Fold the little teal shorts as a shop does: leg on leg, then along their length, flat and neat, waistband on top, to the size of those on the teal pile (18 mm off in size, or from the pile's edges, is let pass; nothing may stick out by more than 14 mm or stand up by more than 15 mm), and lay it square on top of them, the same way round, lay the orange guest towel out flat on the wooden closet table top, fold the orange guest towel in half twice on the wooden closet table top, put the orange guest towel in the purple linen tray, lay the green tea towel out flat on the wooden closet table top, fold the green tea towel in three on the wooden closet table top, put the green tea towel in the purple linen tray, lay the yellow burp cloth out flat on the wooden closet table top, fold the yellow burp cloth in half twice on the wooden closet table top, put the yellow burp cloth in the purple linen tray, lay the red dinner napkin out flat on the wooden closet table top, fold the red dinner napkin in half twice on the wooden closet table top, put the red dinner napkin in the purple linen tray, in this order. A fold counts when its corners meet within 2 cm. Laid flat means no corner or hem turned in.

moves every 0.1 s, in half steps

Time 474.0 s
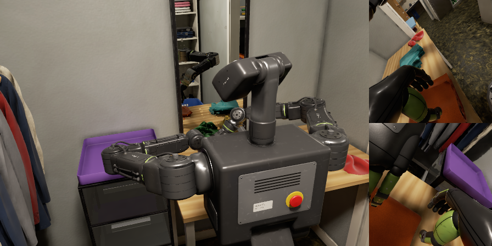C523 R528666524500600500401500487049t515515624i521579625m504579625r487580622l472582609e619605500 L534666486508600502404508475050t515485624i521421625m504421625r488420621l472418609e436620455

hold
R504498499t500501500i500499500m500499500r500499500l500499500 L506504498t500499500i500502500m500501500r500501500l500501500
R513502501 L524518499498500501500
R527508503i499500500m501500500r500496500l500496500 L550534503498500504500t500498500i500501500r500504500l500504500
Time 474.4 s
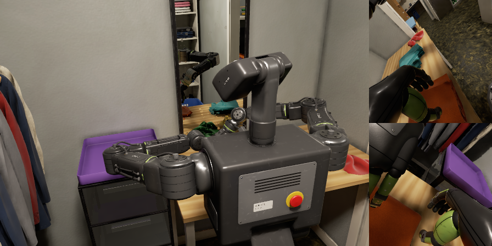C523 R529666524500600500401500487048t515515624i521579625m504579625r487579622l472581609e620605499 L536668486508600502404508475048t515485624i521422625m504421625r488421622l473419609e438622456

R541512505t500506500i500497500m500499500l500497500 L574552506499500508500t500490499i500504500m500502500e571522552
R548514505t500505500i500495500m500495500r500495500l500496500e532504489 L582560507498500511500t500495500i500505500m500505500r500505500l500505500
R540510503l500497500 L570556504498500511500m500505500
R524504502t500502500i500496500m500495500l500497500 L546546501499500508500i500501500m500501500r500503500
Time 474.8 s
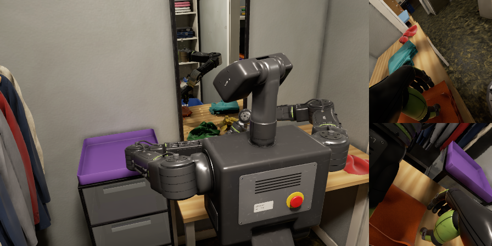C523 R538669526499600500401499487039t515520624i521574625m504575625r487574622l472576609e627606497 L552680488500600500403500475038t515479624i521426625m504426625r488426622l473424609e454626466

R510504497t500503500i500499500m500501500 L519538499t500492499i500504500m500501500
R500500497t500499500m500499500 L500528497501500502500t500499500i500501500
Rt500503500i500498500m500499500 L496522498t500501500m500502500
Rt500499500i500500501m500499500 L499518498
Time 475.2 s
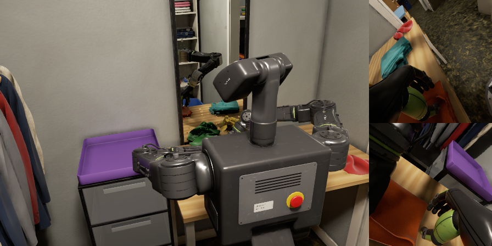C523 R539670526500600500401500487037t515521624i521573625m504573625r487573622l472575609e628607497 L554687488498600499403498475034t515477624i521428625m504427625r488427622l473425609e458630467

Rt500504500i500499500 L500514497
Rt500499500m500499500 L500510497t500499500i500501500r500505500l500506500
R500498497 L498504497t501493499i500504499m500502499
R502498499 Lt501484496i500509498m500504499
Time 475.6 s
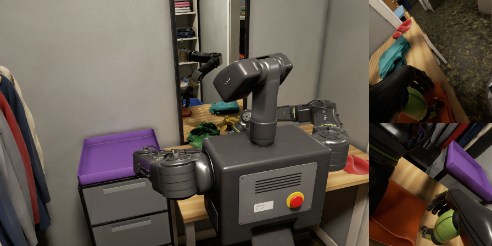C523 R540670526500600500401500487035t515522624i521572625m504572625r487573622l472575609e628607497 L554689488498600500403498475034t515477624i521429625m504428625r488431622l473429609e458632467

R506502501i500501500 L495500496t503473492i499514497m500507498r500502500l500502500
R511504502m500501500 L495500496t503470489i499516496m500509498r500502500l500502500
R516504501 L494500495t503477491i499513496m500508498r500504500l500503500
R516506501 L492498496i500513496m500508498r500505500l500505500
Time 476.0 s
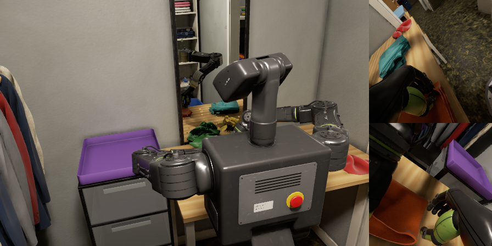C523 R542671526500600500401500487036t515521624i521573625m504572625r487573622l472575609e629607496 L553689488498600500403498475003t516455618i520438624m504435623r488434622l473432609e457632466

R514508499 L492498496t502486494r500505500l500505500
R517508500 L492498496t502485493i500515495m501507499r500504500l500504500
R518506501 L490500497t502483492i499516495m501507499r500504500l500504500
R517506503 L490502497i499517494
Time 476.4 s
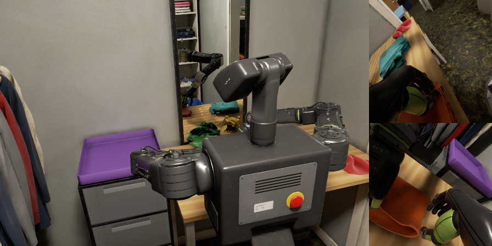C523 R546673527500600500401500487036t515521624i521573625m504573625r487573622l472575609e632609495 L552689487498600500403498475001t517454619i521438624m504439624r488439622l473438609e456631466

R514506502 L492502496t502482491i499518494m500507498r500503500l500503500
R513506501 L492500496t502481491m500508498r500503500l500502500
R510504500 L492500496i500519493m500508497l500502500
R507500500 Lt503480490m500508497r500503500l500502500
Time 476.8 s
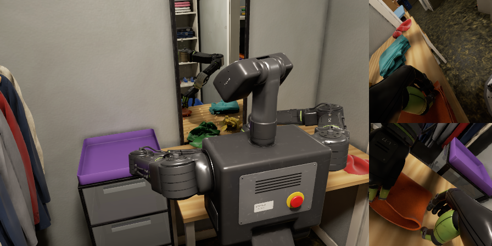C523 R549675528500600500401500487036t515521624i521573625m504573625r487573622l472575609e634610494 L550689487498600500403498475000t516454620i520438625m504440625r488442622l473441609e455631465

Li500520493m500508497l500502500
Lt502480490r500503499
R499498498 Lt502479489i498521492m501508496l500501500
Lm501508497l500502500
Lt502478489r500502500
hold
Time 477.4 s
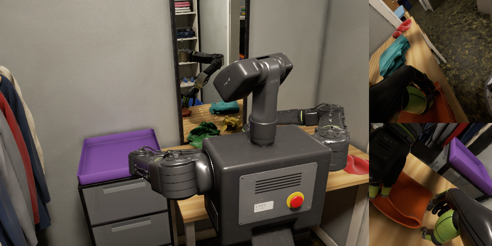C523 R549675528500600500401500487036t515521624i521573625m504573625r487573622l472575609e634610494 L550689487498600500403498475000t517454620i521439626m504441625r487445622l473444609e454631465

Lm500509496
L499500498t503478488i499522491r500502500l500501500
L502500499
L506500501
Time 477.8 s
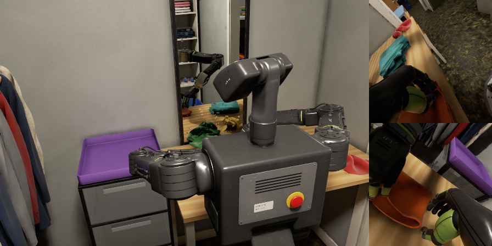C523 R549675528500600500401500487036t515521624i521573625m504573625r487573622l472575609e634610494 L551689487498600500403498475000t517454621i524440626m504442625r487446622l473445609e455631465

L507500500m501509496
L510498500i495521492
L513498501
R500498497 L514496502t503477488
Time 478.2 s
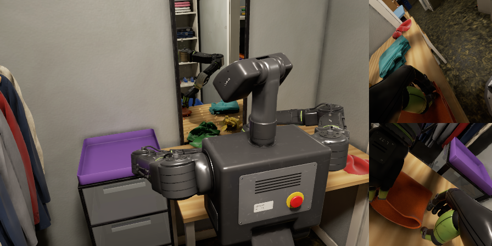C523 R549675528500600500401500487036t515521624i521573625m504573625r487573622l472575609e634610494 L553689488498600499403498475000t514454621i520440626m504443624r487447622l473445609e457632466

L515496504i499522491r500501500l500501500
L514496502m500508497
L510498500m500509496r500501500
L506498501t504476487l500501500
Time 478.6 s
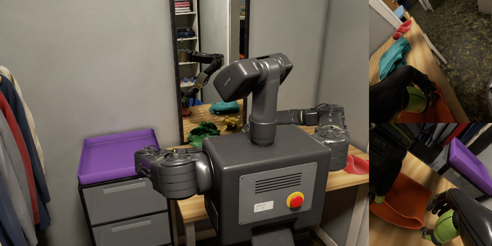C523 R549675528500600500401500487036t515521624i521573625m504573625r487573622l472575609e634610494 L556689489498600499403498475000t515453621i523442626m504443625r487448622l473446609e459632467

Lr500501500
Li497521491
hold
hold
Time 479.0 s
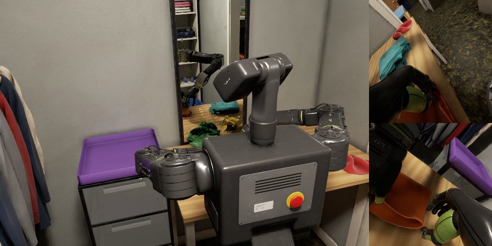C523 R549675528500600500401500487036t515521624i521573625m504573625r487573622l472575609e634610494 L556689489498600500403498475000t514452621i525446625m504443625r487449622l473447609e460632467

Lm501510496r500501500
Ll500501500
R496498498 L498498497
Lt505477487
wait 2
L498496497
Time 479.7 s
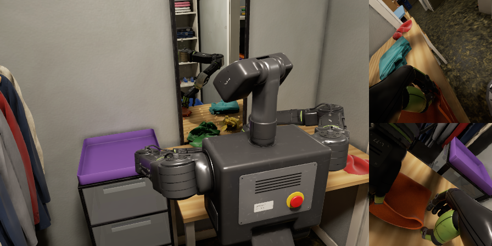C523 R549675528500600500401500487036t515521624i521573625m504573625r487573622l472575609e634610494 L556688489498600500403498475000t514452621i525446625m504443625r487449622l473448609e460632467

L498494497
L499490498
L499486498
L499486496
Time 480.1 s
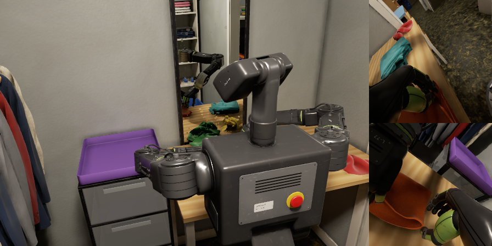C523 R549675528500600500401500487036t515521624i521573625m504573625r487573622l472575609e634610494 L556687488498600500403498475000t514452621i525446625m504444625r487449622l473448609e459631468

L499486496
L499486496
L498484497t505477487
L498488497
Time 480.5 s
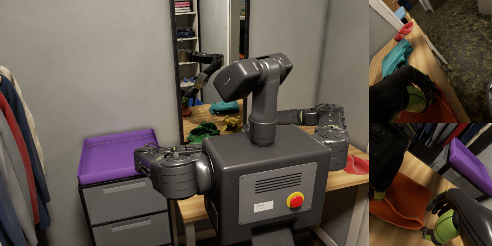C523 R549675528500600500401500487036t515521624i521573625m504573625r487573622l472575609e634610494 L556684488498600500403498475000t514452621i525446625m504444625r487449622l473448609e459630468

L498490497
hold
hold
hold
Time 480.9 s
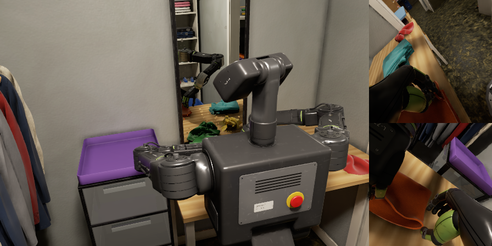C523 R549675528500600500401500487036t515521624i521573625m504573625r487573622l472575609e634610494 L555683488498600500403498475000t514452621i525446625m504444625r487449622l473448609e459629468

L503498498
L507500500
L511502502
L514504505
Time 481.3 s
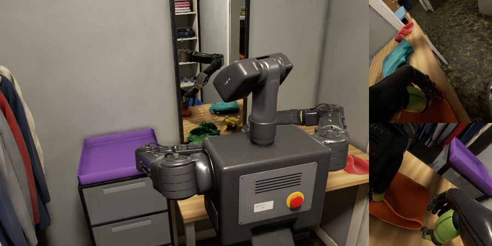C523 R549675528500600500401500487036t515521624i521573625m504573625r487573622l472575609e634610494 L557684489498600499403498475000t514452621i525446625m504444625r487449622l473448609e460629469

L515502504
L512502503
L510502503
L511502502
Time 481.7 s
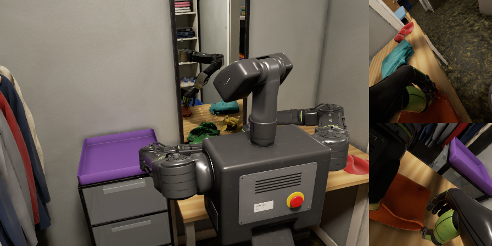C523 R549675528500600500401500487036t515521624i521573625m504573625r487573622l472575609e634610494 L560685490498600499403498475000t514452621i525446625m504444625r487449622l473448609e463630470

L510502503
L508502501t505477488i495516493
L504502499t504484493i495512495m500507497r500499500l500499500
L503500500t502502500i496503498m500501499r500493500l499494500
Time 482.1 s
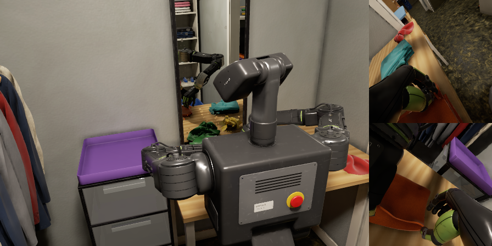C523 R549675528500600500401500487036t515521624i521573625m504573625r487573622l472575609e634610494 L562686491498600499403498475000t513452621i523446625m504444625r487449622l473447609e465631470

L503500500t501513503i498495500m500497500l500491500
Lt502517503i498493500m500495500r500493499
L502500499t504521504i498490500m500493500r500492500l500492500
Lt502512502m500494500r500493500l500493500
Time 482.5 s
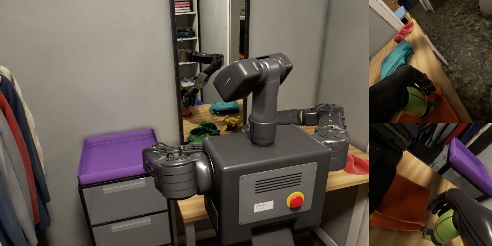C523 R549675528500600500401500487036t515521624i521573625m504573625r487573622l472575609e634610494 L563686491498600500403498475018t515470624i521437625m504437625r487439622l473437609e466631470

L500500497t500507500i500493500m500494500r500491500l500492500
L500498497t499502500i500497500
L500498497
Lt500503500i500497500m500497500r500497500l500496500
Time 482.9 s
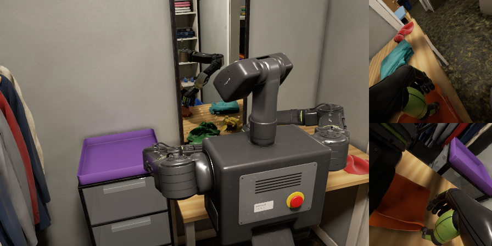C523 R549675528500600500401500487036t515521624i521573625m504573625r487573622l472575609e634610494 L563686491498600500403498475027t515474625i521433625m504432625r487432621l473430609e466631470

L499498498500500503500t500502500
L500494500499500506500t500503500i500497500m500497500r500497500l500496500
L503488500497500510500m500498500l500498500
L504480502497500512500t500503500i500497500m500497500r500497500l500498500
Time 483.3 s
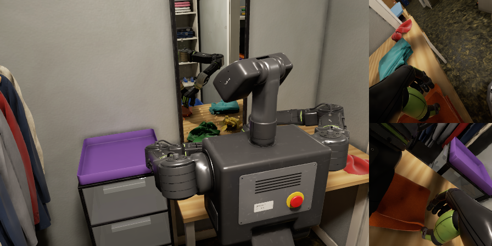C523 R549675528500600500401500487036t515521624i521573625m504573625r487573622l472575609e634610494 L563685491493600498404492475033t515477625i521429625m504429625r487429621l473426609e469629472

L502472503497500512500e523466518
L503468500497500512500t500502500m500498500r500498500l500498500
R498496497 L500472500498500511500
L499478498499500508500
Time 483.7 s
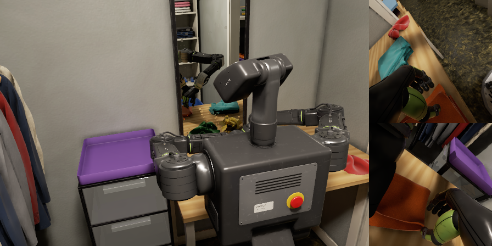C523 R549675528500600500401500487036t515521624i521573625m504573625r487573622l472575609e634610494 L564679492484599496405484475037t515479624i521427625m504427625r487426621l473424609e473623475

L499486498
hold
hold
hold
R504504495500496500500t500502500r500497500l500497500 L498504501500496500500
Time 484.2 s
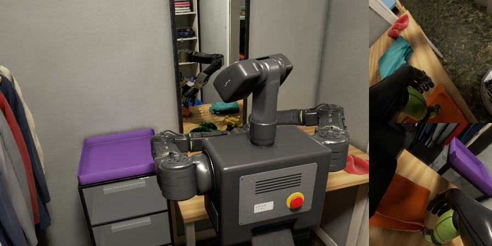C523 R549675528500600500401500487036t515521624i521573625m504573625r487573622l472575609e634610494 L564678492483598496405482475037t515479624i521427625m504427625r487426621l473424609e474622475

R510510490500490500500t500507499i500497500m500499500r500495500l500495500e502502499 L501510504500494500500i500501500m500501500r500501500l500501500
R516516488500486500500t500504500i500491500m500496500r500495500 L499516506500490503500
R519520486500482500500t500509500i500489500m500490500r500490500l500490500 L499518506500486503500t500498500i500499500l500502500
R519524481500480500500t500509501i500488500m500489500r500489500l500489500 L500520503500484503500t501494499i500501500m500501500r500501500
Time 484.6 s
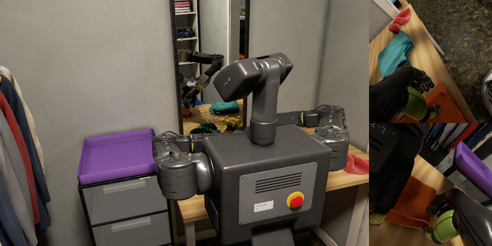C523 R552678526500600500403500477025t515527624i521565625m504568625r487567622l472569609e635612493 L564681493482598494407481468036t515479624i521428625m504428625r487427621l473425609e475623475

R519522481502480499500t500503500i500495500m500495500r500495500l500494500 L501518502500484503500t500499500i500499500
R517520480502484499500t500503500i500495500m500495500r500494500l500494500 L498518501500488503500t500496499i500502500m500501500
R516520478500490500500t500504500i500495500m500495500r500495500l500494500 L497518500500492500500t500502500
R513518478499494498500t500504500i500495500 L499518498500496500500
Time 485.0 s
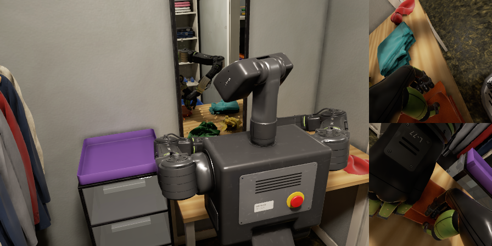C523 R556684522500600501406500466010t515533624i521557626m504560625r487557622l472558610e637615492 L564686494481598491411479460032t515475624i521429625m504429625r487428621l473426609e477625475

R512518476t500505500i500494500m500495500r500494500l500494500 L499516498
R511518477500500500500t500505500i500494500m500495500r500494500l500494500 L500512497
R510518480t500505500i500494499m500495500r500494500l500494500 L500510497i500499500r500502500l500501500
R505514486t500505500i500494499m500495500r500495500 L499506498t500496500i500502500m500501500r500506500l500506500
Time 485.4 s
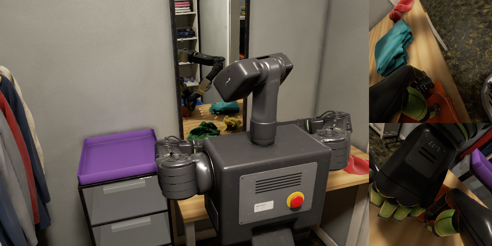C523 R559688518500600500406500465000t515539625i521551626m504554625r487550622l472551610e640617490 L564689494481598491411479460034t515477624i521429625m504429625r487428621l473426609e477627475

R501510492t500506500m500495500 L496502498t500497500i500503500m500504500r500504500l500504500
R499506496t500507500m500495500 L495498496t501490498i500505499m500503499r500504500l500504500
R499504498t500507499m500496500 L495496496t502478493i500511497m500507498r500503500l500503500
R499504498t501507497i499496498m500499499 L495496496t503467487i500517495m501509497r500503500l500503500
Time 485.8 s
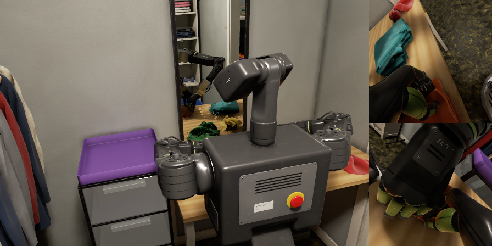C523 R559690517500600500406500465000t514540626i522549625m504549626r487547622l472549610e640618489 L563689494481598491411479460019t516468622i521435624m504433624r487434621l473432609e477627474

R499504498t501515495i499493497m500496498 L495496496t502476491i500512497r500503500l500503500
R499504498t502521493i498490496m501494497 L494496495t502484493i499510497m500507498r500504500l500504500
R499504498t503523492i498490496 L492496496t502486494i499512496m500506499r500504500l500504500
R498504497 L491498494t502485493i499513496m500506499r500504500l500504500
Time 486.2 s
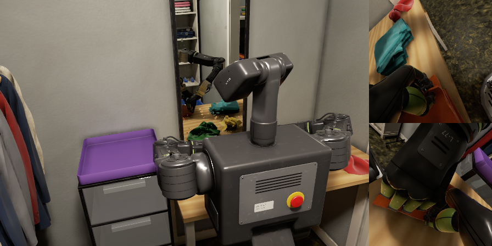C523 R559691517500600500406500465000t513542625i520549625m504547625r487547622l472549610e639618490 L562689493481598491411479460000t517454618i520440623m504440623r487438621l473436609e475627474

L491498494t502485493i500514496m500506499r500504500l500504500
R498502497i500488495 L491498494t502484492i500515495m500506498
R499504498 L492498496t502483492i500516495m500507498r500503500l500503500
L495498496t502482491i499516494l500503500
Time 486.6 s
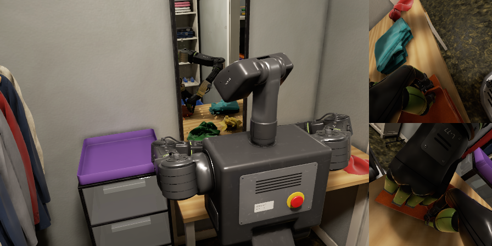C523 R559692517500600500406500465000t513543625i520549625m505547625r487547622l472549610e639619490 L561689493481598491411479460000t517454619i521440624m504442623r487442622l473440609e474627474

L495498496i499517494m501507498r500502500
Lt502481490m501507497r500503500l500502500
Lt502480490i499518493m501508497l500502500
Lm500508497
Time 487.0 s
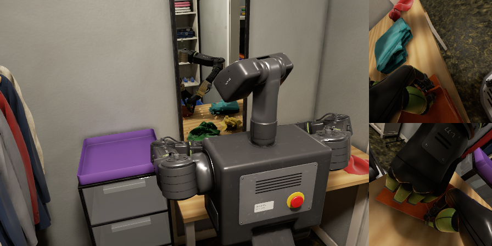C523 R559692517500600500406500465000t513543625i520549625m505547625r487547622l472549610e639619490 L560689492481598491411479460000t518454620i522440625m505443624r487445622l473443609e473627474

Lr500501500
Lt501479489i498519493m500508497r500502500l500502500
Li498520492
L499496498t501479489m501508497
L499492498t502478488i498521491m501508496r500502500l500501500
L499490498m500509496l500501500
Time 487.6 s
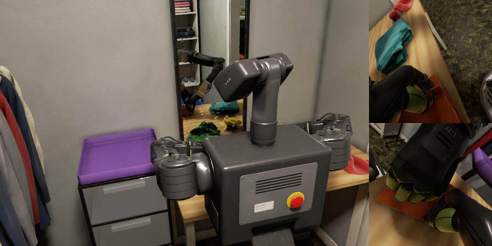C523 R559692517500600500406500465000t513543625i520549625m505547625r487547622l472549610e639619490 L560688492481598491411479460000t518452620i523440626m505445625r487448622l473446609e473627474

L500488500
L503484500
L503484500l499501500
L502488499t501479488
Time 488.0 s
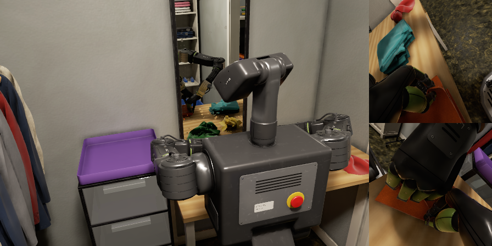C523 R559692517500600500406500465000t513543625i520549625m505547625r487547622l472549610e639619490 L561686493481598491411479459000t519452620i524440626m503447624r487449622l473446609e474625474

L500492497i496522491
hold
hold
Lr500501500
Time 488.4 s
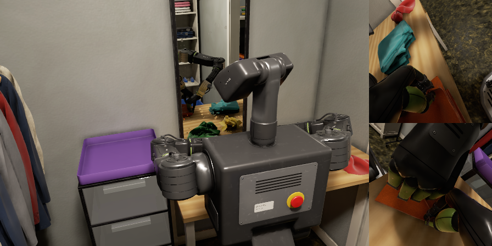C523 R559692517500600500406500465000t513543625i520549625m505547625r487547622l472549610e639619490 L561685493481598491411479460000t517451620i520440626m503448624r487449622l472447609e474625474

hold
hold
hold
hold
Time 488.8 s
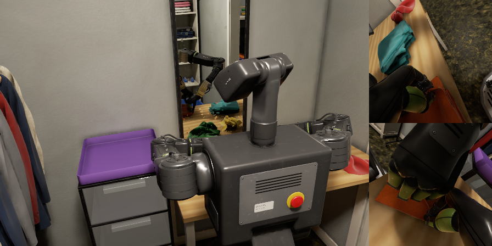C523 R559692517500600500406500465000t513543625i520549625m505547625r487547622l472549610e639619490 L561685493481598491411479460000t517451620i520440626m503448624r487449622l472447609e474625474

hold
hold
hold
L502500499
L503500500
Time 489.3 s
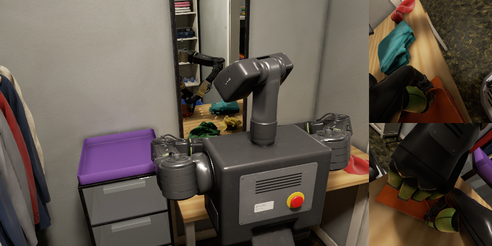C523 R559692517500600500406500465000t513543625i520549625m505547625r487547622l472549610e639619490 L561685493481598491411479460000t517451620i519440626m503448624r487449622l472447609e474625474

L507502502
L510504503
L510506500
L508506501
